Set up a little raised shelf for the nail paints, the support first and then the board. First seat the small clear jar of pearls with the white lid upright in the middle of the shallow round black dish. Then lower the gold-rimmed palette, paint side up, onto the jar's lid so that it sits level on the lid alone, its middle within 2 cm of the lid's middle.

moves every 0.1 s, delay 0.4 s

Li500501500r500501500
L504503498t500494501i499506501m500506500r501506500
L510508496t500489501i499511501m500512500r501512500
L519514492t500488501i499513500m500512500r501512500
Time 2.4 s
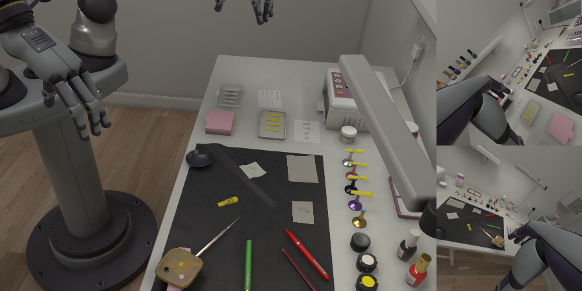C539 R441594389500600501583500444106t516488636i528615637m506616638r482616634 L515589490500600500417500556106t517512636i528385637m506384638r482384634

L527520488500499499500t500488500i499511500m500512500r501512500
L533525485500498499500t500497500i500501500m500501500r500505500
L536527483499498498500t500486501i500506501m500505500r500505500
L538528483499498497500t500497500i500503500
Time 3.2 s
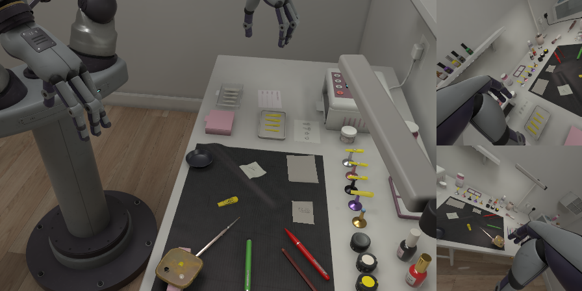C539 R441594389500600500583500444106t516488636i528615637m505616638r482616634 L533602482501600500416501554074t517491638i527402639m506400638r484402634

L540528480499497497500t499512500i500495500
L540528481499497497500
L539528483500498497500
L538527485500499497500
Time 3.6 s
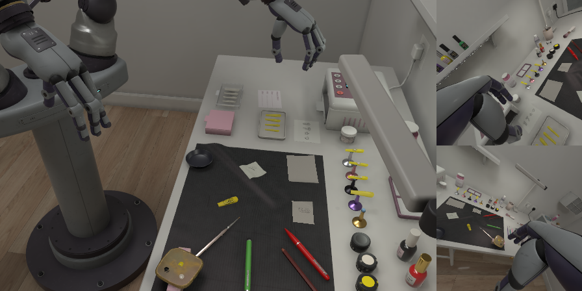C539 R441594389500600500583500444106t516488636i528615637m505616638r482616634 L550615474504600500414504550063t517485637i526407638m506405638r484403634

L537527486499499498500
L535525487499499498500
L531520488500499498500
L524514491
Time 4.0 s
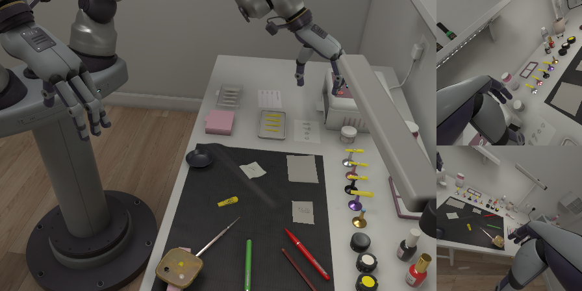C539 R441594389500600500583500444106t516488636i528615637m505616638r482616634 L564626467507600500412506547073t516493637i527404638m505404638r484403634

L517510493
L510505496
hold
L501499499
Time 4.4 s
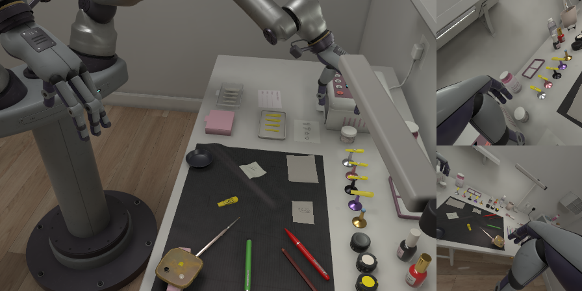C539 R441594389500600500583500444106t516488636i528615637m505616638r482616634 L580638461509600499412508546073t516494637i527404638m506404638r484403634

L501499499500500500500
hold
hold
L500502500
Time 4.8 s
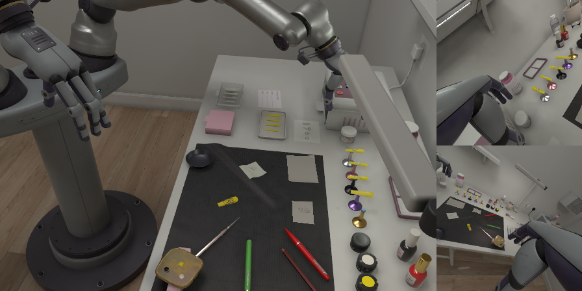C539 R441594389500600501583500444106t516488636i528615637m506616638r482616634 L584640460509600499412508546073t516494637i527404638m506404638r484403634

L503507500
L506513499
L508520498
L509525498
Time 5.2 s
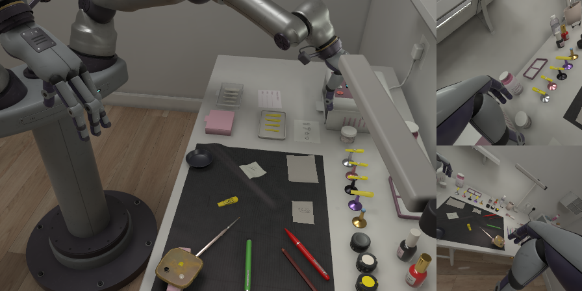C539 R441594389500600501583500444106t516488636i528615637m505616638r482616634 L584639460509600499412508546073t516494637i527404638m506404638r484403634

L507525498
L503521498
L501515499
L500512499500501500500
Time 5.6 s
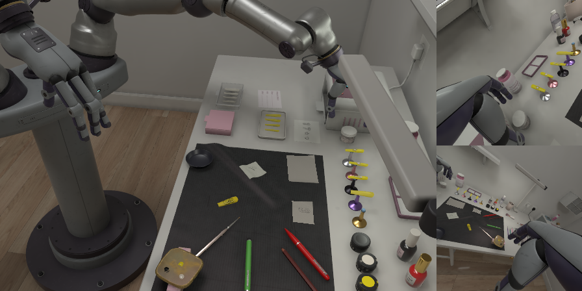C539 R441594389500600501583500444106t516488636i528615637m506616638r482616634 L586645459509600499412508546073t516494637i527404638m506404638r484403634

L499506499
L500502500
hold
hold
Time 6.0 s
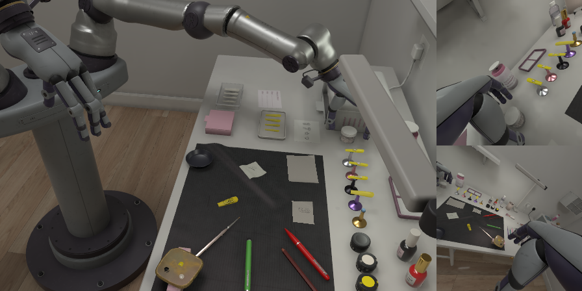C539 R441594389500600501583500444106t516488636i528615637m505616638r482616634 L588655458509600499412509546073t516494637i527404638m506404638r484403634

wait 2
Lt500494500i500504500m500506500r500505500
Lt500489500i499509500m500511500r501511500
Lt500488500i499510500m500512500r501512500
Lt500489500i499511500m500512500r501512500
Lt500490500i499512500m500512500r501512500
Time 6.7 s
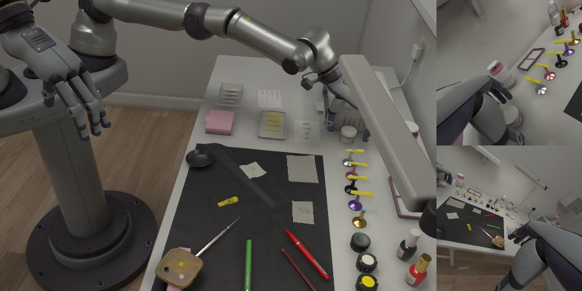C539 R441594389500600501583500444106t516488636i528615637m506616638r482616634 L588656458509600499412509547073t516493637i527404638m506404638r484403634

Lt500491500i499513500m500512500r501512500
Lt500490500i499507500m500506500r500506500
Lt500500499m500501499r500505500
Lt500496499i500502499m500502499r500504500
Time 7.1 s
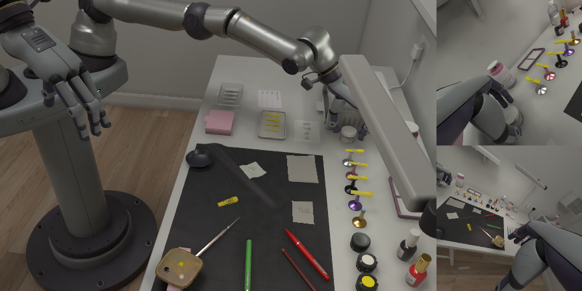C539 R441594389500600501583500444106t516488636i528615637m506616638r482616634 L588656458509600499412509547045t516479637i525417638m506419638r485418634

Lt500492498i500505498m500504498
hold
Lt501491498i500505499m500505499r500502500
L500497500
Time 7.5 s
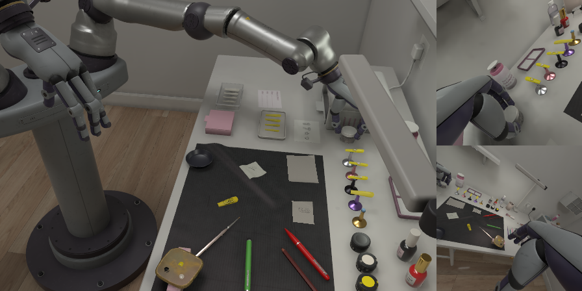C539 R441594389500600501583500444106t516488636i528615637m506616638r482616634 L588656458509600499412509547035t517476637i525425639m505424638r486428634

L500491501500499500500
L499483501
L495477500
L491475499
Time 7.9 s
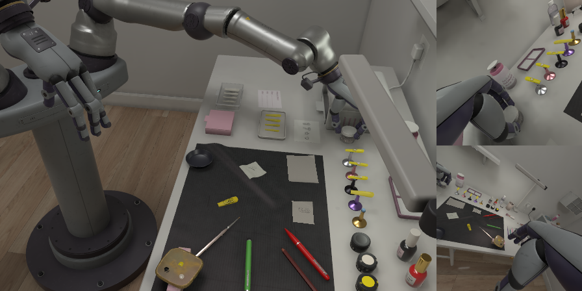C539 R441594389500600501583500444106t516488636i528615637m506616638r482616634 L588656458509600499412508547033t517475637i524426638m506425638r487431634

L484476498500501500500
L477480496500502500500
L471481495500503500500
L462489492500505500500t500490498i500505499m500505498
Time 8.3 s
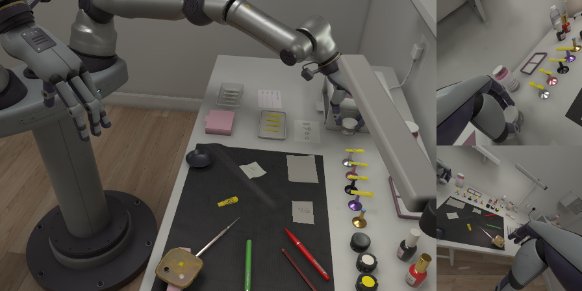C539 R441594389500600501583500444106t516488636i528615637m506616638r482616634 L586648459509600499412509546033t517475637i524426638m505425638r487432634

L452494488500507500500t500489498i500506499m500506498
L448500488500508501500t500488498
L450502490500508502500
L449503491499507502500
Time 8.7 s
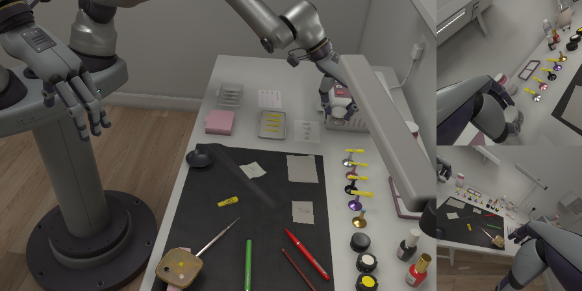C539 R441594389500600501583500444106t516488636i528615637m506616638r482616634 L576639457510599500413509549033t517475637i524426638m506425638r487432634

L448502491499506501500
L446502491500505501500
L447501489500503501500
L448500488
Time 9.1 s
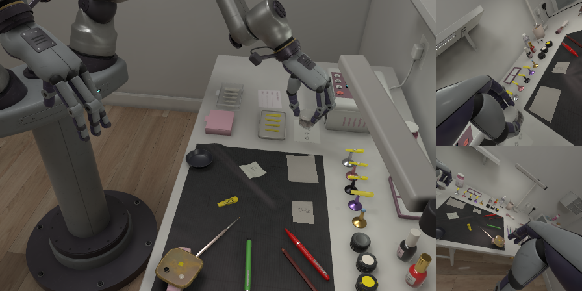C539 R441594389500600501583500444106t516488636i528615637m506616638r482616634 L554638451510600499420509559032t517475637i524427638m506425638r487432634

L449499487
L447500487
L447501487
L449505487
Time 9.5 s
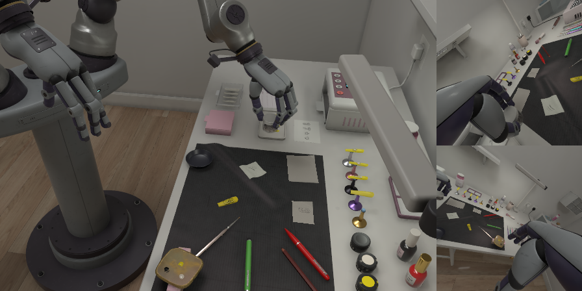C539 R441594389500600501583500444106t516488636i528615637m505616638r482616634 L533638447510600498423509563032t517475637i524427638m505425638r487432634

L454508488
L460512490
L468513492
L479512495
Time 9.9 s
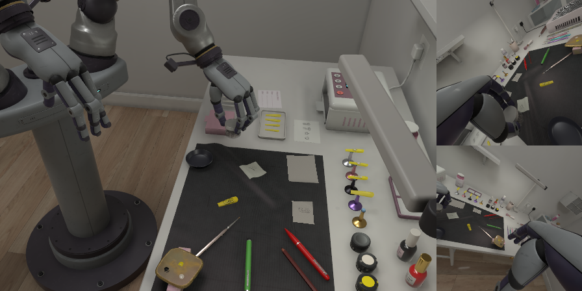C539 R441594389500600501583500444106t516488636i528615637m506616638r482616634 L507638441509600497423509563032t517475637i524427638m505425638r487432634

L486509497t499490498i500505499
L493505498t499492498i500503499
L498501499
hold
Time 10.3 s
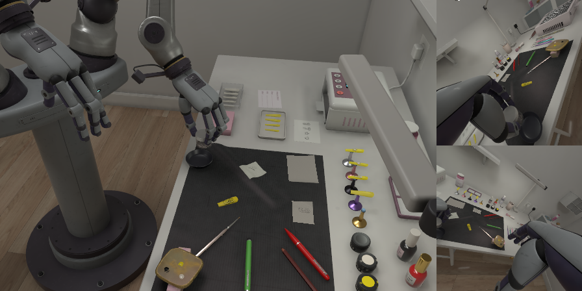C539 R441594389500600501583500444106t516488636i528615637m505616638r482616634 L491643437509600498423509563032t517475637i524427638m506425638r487432634

Lt501491499m500505498
hold
L501504501
L501510502
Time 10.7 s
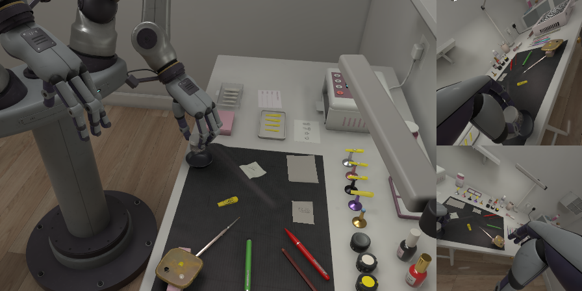C539 R441594389500600501583500444106t516488636i528615637m505616638r482616634 L489645436509600498423509563033t516475637i524427638m505425638r487432634

L501513502
L501513501
L502512500
L501511500
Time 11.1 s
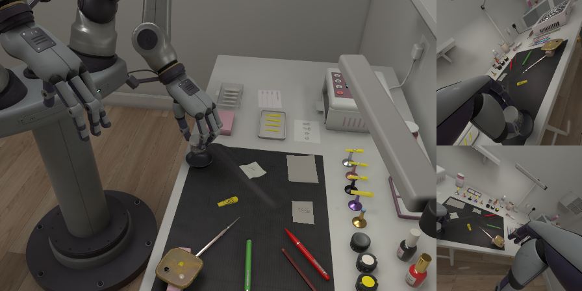C539 R441594389500600501583500444106t516488636i528615637m506616638r482616634 L489646436509600498423508563033t516475637i524427638m505425638r487432634

L501508500
L501506501
hold
L500501500
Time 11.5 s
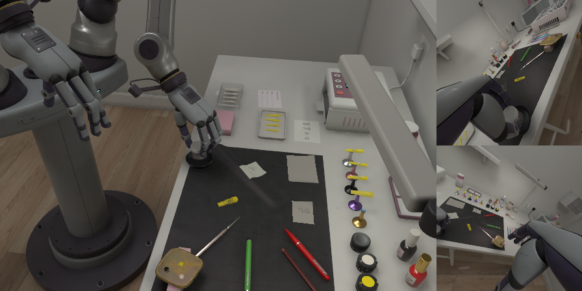C539 R441594389500600501583500444106t516488636i528615637m505616638r482616634 L489651437509600498423508563033t516475637i524427638m505425638r487432634

hold
hold
Lt500492499
Lt500497500i500501500m500502500
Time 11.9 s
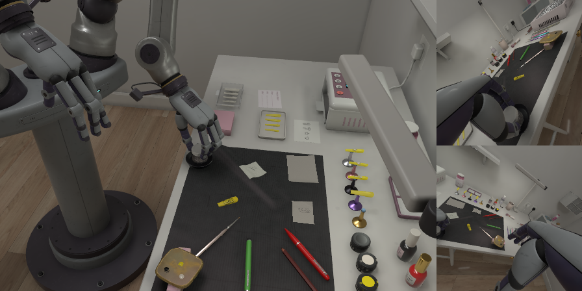C539 R441594389500600501583500444106t516488636i528615637m505616638r482616634 L490654437509600498423508563033t516475637i524427638m506425638r487432634

Lt500501500i500499500m500499500
Lr500499500
Lt500501500i500498500m500498500r500497500
Lt500502500i500497500m500498500r500497500
Lt500504500i500495500m500495500r500495500
Lt500508500i501490500m500490500r499486500
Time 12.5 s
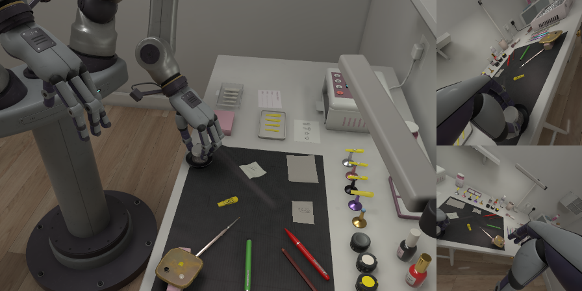C539 R441594389500600501583500444106t516488636i528615637m506616638r482616634 L490654437509600498423508563034t516476637i524426638m505424638r487432634

Lt501509499i501488500m500489499r499486500
Lr499488500
Lt500503500r499492500
Lt500501500
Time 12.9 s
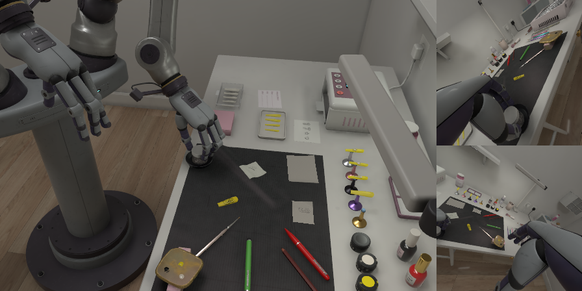C539 R441594389500600501583500444106t516488636i528615637m505616638r482616634 L490654437509600498423508563040t516479637i525423638m505421638r486428634

Li500499500
hold
hold
R505506496 L500495500
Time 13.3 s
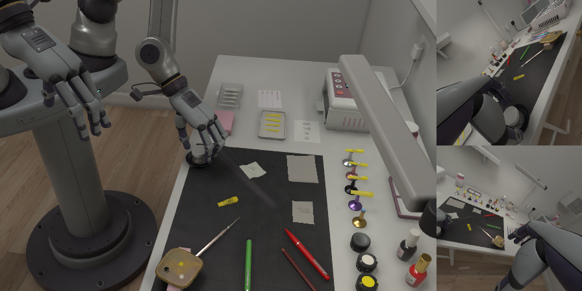C539 R441594389500600501583500444106t516488636i528615637m506616638r482616634 L490654437509600498423508563060t516487637i526411638m505410637r485411634

R511513491 L500488500
R518522486501499500500 L500477500
R524528483501499499500 L502468502
R531533480501499498500 L506461509
R533534478502498498500 L511460518500499501500
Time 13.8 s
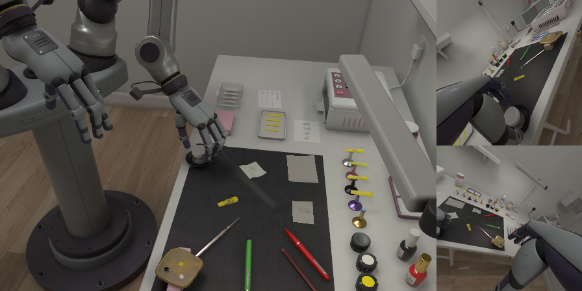C539 R442596388500600501583500444106t516488636i528615637m505616638r482616634 L490652437509600498423508563060t517487637i526410638m506410637r485410634

R532534477502498499500 L518471531501497502500
R530534477502499499500 L524483541501495503500
R532534477502499498500 L526488546501494504500
R534535477501498498500 L525490547502493504500
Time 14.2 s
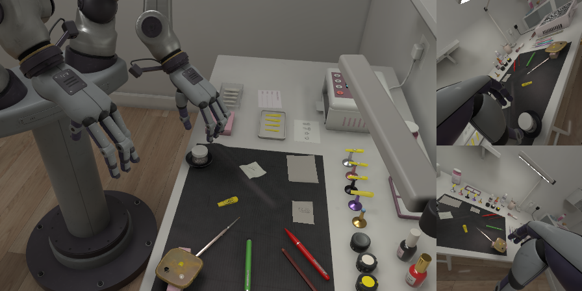C539 R454608380501600503584501446106t516488636i528615637m506616638r482616634 L491638440509600497423508563060t517487637i526410638m506410637r485410634

R533535477501498498500 L526492547501493503500
R530532478 L525494544501495503500
R526528480 L522495538501497502500
R523523482 L519495532501498501500
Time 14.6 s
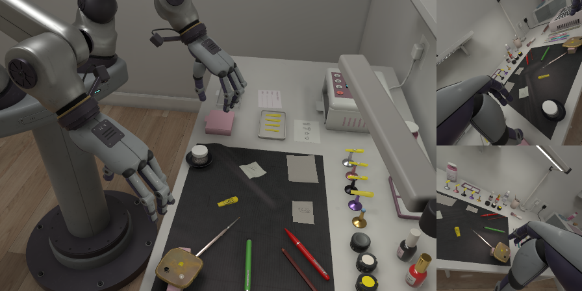C539 R468624370503600507585501448106t516488636i528615637m505616638r482616634 L502629458504600499418504557060t517487637i526410638m506410637r485410634

R517517486 L514495525
R511511491 L509496517
R506505495 L504498509
hold
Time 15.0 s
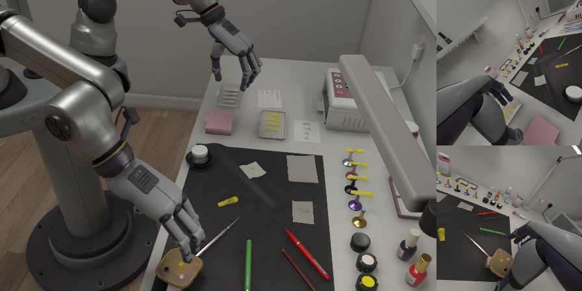C539 R481637362504600508586501449106t516488636i528615637m506616638r482616634 L511627476500600500414500552060t517487637i526410638m505410637r485410634

hold
hold
R500505499t500505501i500495501m500495500r500495500
R500513499
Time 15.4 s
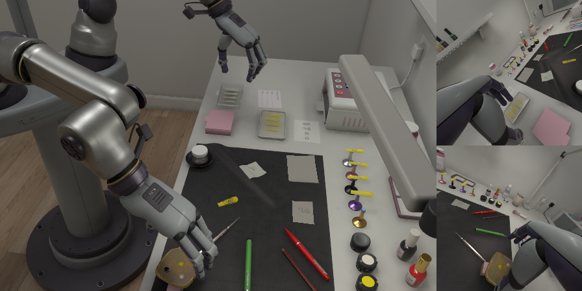C539 R485641358504600508586501449106t516488636i528615637m506616638r482616634 L515625482500600500414500551060t517487637i526410638m506410637r485410634

R500520500500501500500t500505501i499494500m500495500r500495500
R501522500i500499500m500499500r500496500
R501521500t500507501i500498500m500499500
R500518500t500501500i500499500
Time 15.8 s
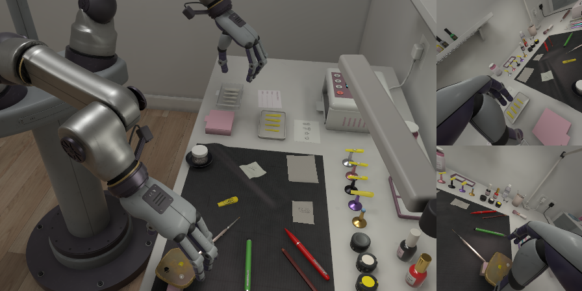C539 R485642358504600508586500449106t517489636i528613638m506615638r482615634 L515625482500600501414500551060t517487637i526410638m505410637r485410634

R500512499t500503501i500497501m500498500
R500509499t500498499i500500499m500498500
R500505500t500502500i500499500m500499500
Rt500506500i500497500m500499500
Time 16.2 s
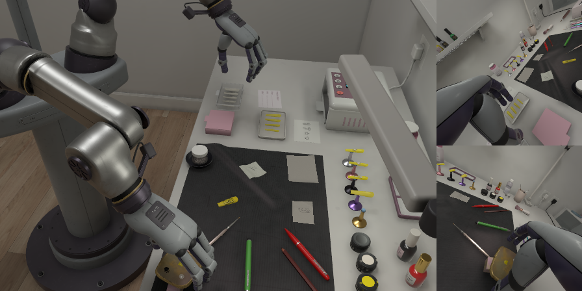C539 R485652358504600508586500448096t517497637i528608638m505610638r483608634 L515625482500600501414500551060t517487637i526410638m506410637r485410634

Rt500498500i500501500
hold
Rt500500499i500498500m500497500r500497500
Rt500509500i499491500m500492500r501492500
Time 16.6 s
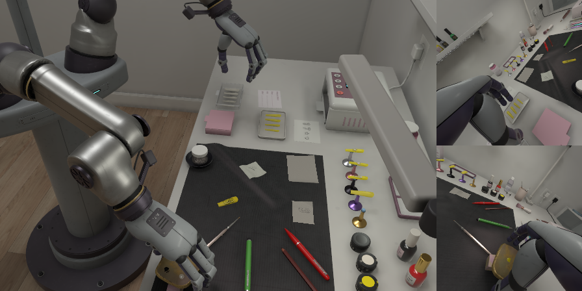C539 R485655358504600508586500448094t517497637i528606638m505609638r483608634 L515625482500600501414500551060t517487637i526410638m506410637r485410634

Rt500510500i499489500m500488500r501488500
Rt500510500i499489500m500488500r501488500
Rt500510500i499490500m500488500r501489500
Rt500500499i500501500m500501500r500496500
Rt500504500i500499500m500501500
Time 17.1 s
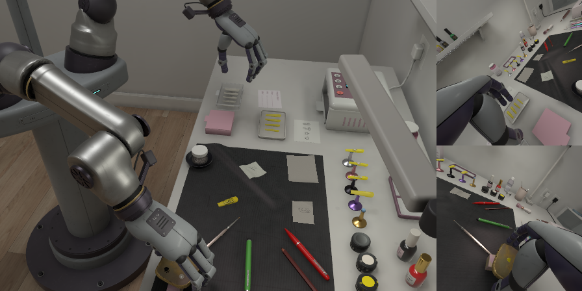C539 R485655358504600508586500448083t517502637i527601638m505603638r484602634 L515625482500600501414500551060t517487637i526410638m505410637r485410634

Rt500509500i500498500
R500499500m500498500
R500494500t500509500i500494500m500496500r500499500
R500487500m500495499
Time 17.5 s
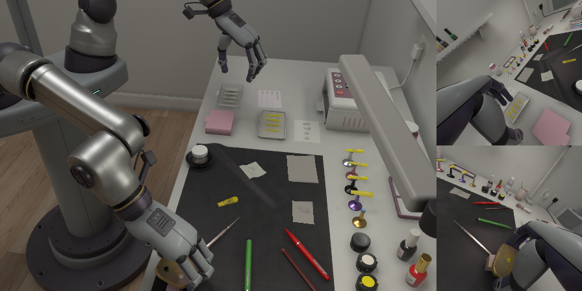C539 R485655358504600508586500448073t517506637i526595638m506595638r485592634 L515625482500600501414500551060t517487637i526410638m505410637r485410634

R500478505
R501472513t500509500
R502473526
R502481539
R503488548
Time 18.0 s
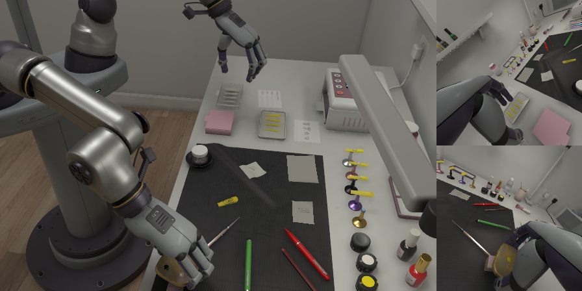C539 R485653358504600508586500448071t517508637i526594638m506595638r484593634 L515625482500600501414500551060t517487637i526410638m505410637r485410634

R504495551
R505498554
R505499555
R504499555
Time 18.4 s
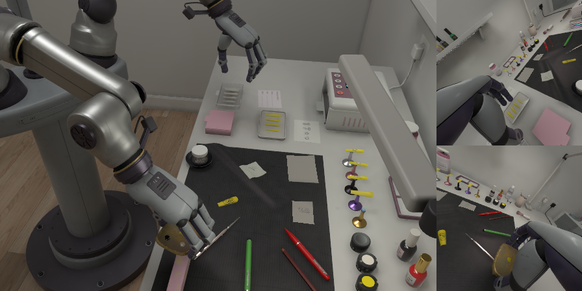C539 R486642369504600507586500448071t517508637i526594638m506595638r484593634 L515625482500600501414500551060t517487637i526410638m505410637r485410634

R502500556
R501500555
R502499553
R504500550
